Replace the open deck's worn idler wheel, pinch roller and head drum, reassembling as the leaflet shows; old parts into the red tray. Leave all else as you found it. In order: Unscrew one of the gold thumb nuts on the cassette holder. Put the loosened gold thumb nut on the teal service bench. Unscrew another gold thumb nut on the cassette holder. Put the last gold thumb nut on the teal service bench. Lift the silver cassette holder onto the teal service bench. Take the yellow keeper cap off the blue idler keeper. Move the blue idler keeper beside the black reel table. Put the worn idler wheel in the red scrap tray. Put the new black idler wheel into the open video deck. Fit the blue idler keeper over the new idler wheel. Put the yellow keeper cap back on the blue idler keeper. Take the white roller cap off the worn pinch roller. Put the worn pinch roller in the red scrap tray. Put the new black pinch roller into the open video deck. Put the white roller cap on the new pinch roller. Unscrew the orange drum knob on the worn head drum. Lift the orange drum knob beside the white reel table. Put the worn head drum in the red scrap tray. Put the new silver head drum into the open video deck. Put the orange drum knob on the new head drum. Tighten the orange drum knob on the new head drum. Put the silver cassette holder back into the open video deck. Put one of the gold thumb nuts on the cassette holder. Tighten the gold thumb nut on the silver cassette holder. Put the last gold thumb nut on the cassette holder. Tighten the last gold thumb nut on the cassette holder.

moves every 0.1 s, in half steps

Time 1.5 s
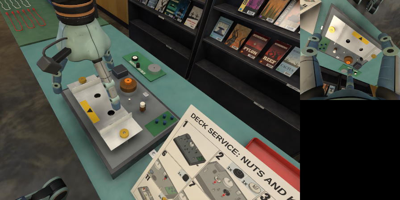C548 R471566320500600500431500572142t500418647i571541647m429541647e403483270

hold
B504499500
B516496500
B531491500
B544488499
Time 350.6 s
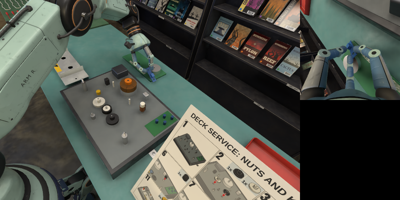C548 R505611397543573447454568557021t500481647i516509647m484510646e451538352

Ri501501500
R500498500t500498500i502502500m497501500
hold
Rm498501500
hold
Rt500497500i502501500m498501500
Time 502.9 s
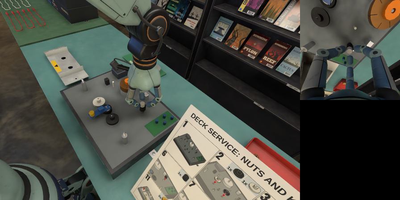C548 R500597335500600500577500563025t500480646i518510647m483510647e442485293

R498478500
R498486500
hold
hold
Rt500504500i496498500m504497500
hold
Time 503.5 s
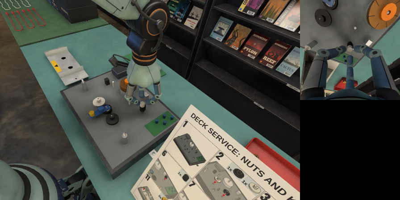C548 R499595335500600500577500563021t500482646i516509647m484509647e441484292

Ri496497500m505497500
Rt500504501i495497500m505497500
Rt500504501m505497500
Rt500504500i495498500m505497500
Rt500506500i495497500m505497500
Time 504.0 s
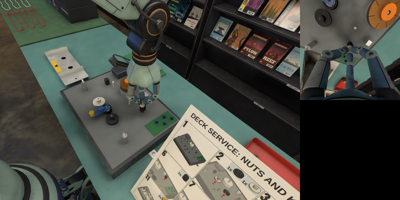C548 R499595335500600500577500563007t500488647i510506647m491505647e441484292

Rt500506500i495497500m505497500
Rt500505500i495497500m505497500
Rt500502499i498499499m502499499
Rt500506497i492495496m509495495
Rt500512493i485491490m516491489
Rt500517490i479488485m522488484
Rt500517490i479488484m522488484
Rm522488484
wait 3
R500502500
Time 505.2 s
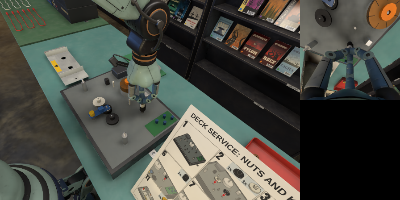C548 R499595335500600500577500563000t500493646i506503646m495503647e441484292

hold
R500502500
R500502500
R500504500
hold
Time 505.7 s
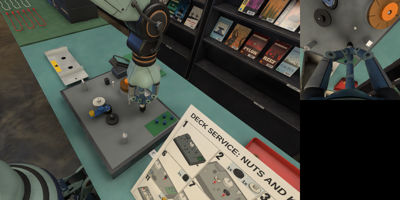C548 R499595335500600500577500563000t500493646i506503646m495503647e441484292

R500502500
R500504500
R502504500
R502504500
Ri479489485
R500506500
hold
R500508500
hold
R500510500
hold
R500512500
hold
R500500500
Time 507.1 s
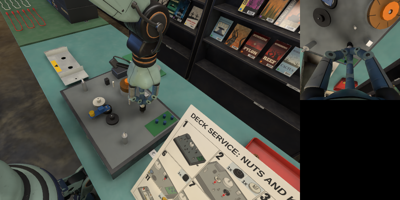C548 R500596335501600500577499563000t500493646i506503646m495502646e442485292

hold
hold
hold
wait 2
R500498500
R500496500t500512493i484491489m516491488
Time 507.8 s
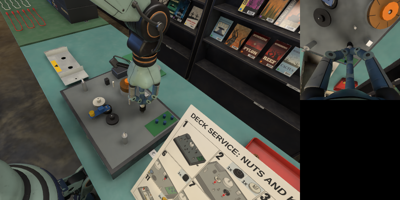C548 R500595335500600500577500563000t500493646i506503646m495503647e441485292

Rt500498498i499500496m500500496
Rt500488500i510506499m489506499
Rt500487500i512507500m488507500
hold
Rt500495501
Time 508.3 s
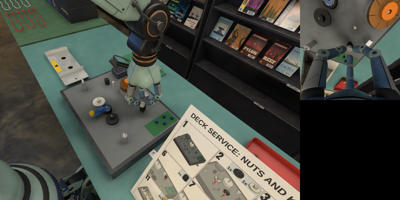C548 R500595335500600500577500563022t500480646i517509646m484509646e441484292

hold
hold
hold
R500508500
R500516500
R500518502
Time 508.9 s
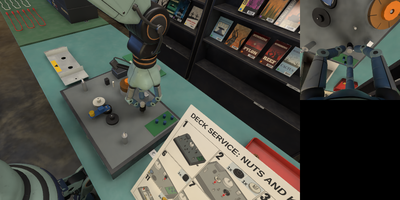C548 R500597336500600500577500563025t500479647i518510646m482510646e442485293

R500514502
R500512500
R500510500
hold
hold
Rt500504500i497499500m502499500
